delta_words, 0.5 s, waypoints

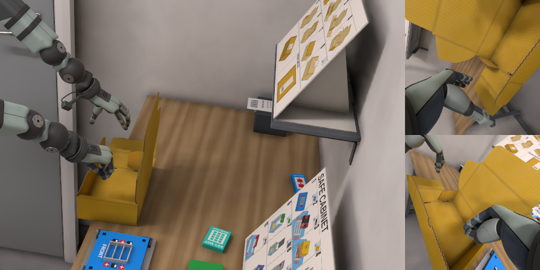R -171 913 1194, 5 97 25, 92 -14 36, 0, tips 11 36 102, 19 41 105, 3 41 105, -11 42 102. L -180 915 1424, 2 97 24, -100 0 9, 81, tips 13 10 103, 18 -89 104, 4 -90 105, -11 -90 102. Base. Camera 1812, 6 54 84, 99 -10 0

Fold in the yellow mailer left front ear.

R right 8 down 6 away 2 tipleft 1t500500500i500500500m499500500r500500500 L right 8 down 6 away 2 tipleft 1 close 1t500500500i500500500m500500500r500500500 B502501500
